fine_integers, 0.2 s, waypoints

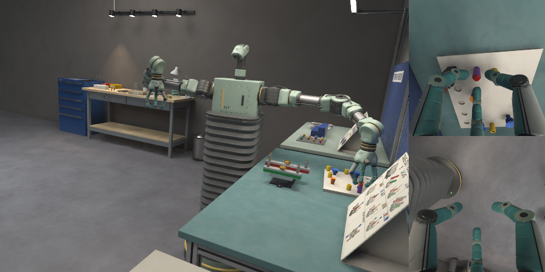R 283 -420 270, 0 0 -100, 1 -100 0, 63, tips 0 -39 147, 34 20 147, -34 20 147. L 386 692 65, 0 0 -100, 40 -91 0, 35, tips 0 26 146, 22 -13 146, -22 -13 146. Base. Camera 1818 453 513, -92 -33 -23, -36 93 7
28343,-41991,27010,-31415,-155,23,6266,0,-3886,14681,3447,2024,14714,-3388,1965,14689,38604,69177,6490,-30720,-6498,35,3477,0,2561,14589,2176,-1270,14587,-2198,-1263,14566,0,0,0

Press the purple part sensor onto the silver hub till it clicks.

28320,-42073,26987,-31412,-155,20,6227,0,-3964,14661,3516,2044,14712,-3364,1945,14683,38650,69182,5315,-30709,-6495,-60,3880,0,2716,14641,2365,-1354,14633,-2326,-1331,14613,-57,10,0
